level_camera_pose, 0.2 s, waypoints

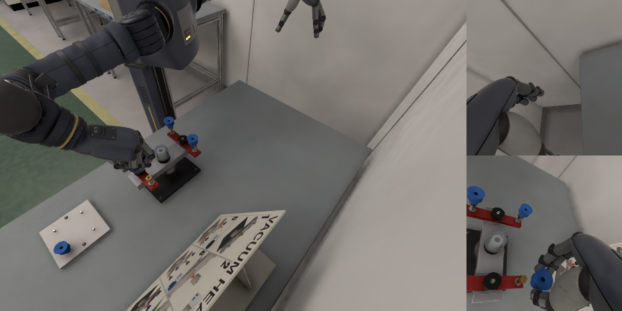R -209 390 278, -1 100 0, 94 1 33, 20, tips 15 27 124, 24 62 125, 6 62 125, -10 44 56, -22 42 51. L 209 275 717, 0 100 0, -97 0 23, 96, tips 15 12 123, 21 -106 124, 4 -106 125, -13 -107 122, -28 -104 102. Base. Camera 587, 2 78 62, 100 -3 0
R448598319499600500594501533020t500500500i500500500m500500500r500500500l500500500 L552569429500600500403500523096t500500500i500500500m500500500r500500500l500500500 B500500500

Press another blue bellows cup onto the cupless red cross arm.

R450600321500600500594500534005t503520494i498488496m500493497l501499500
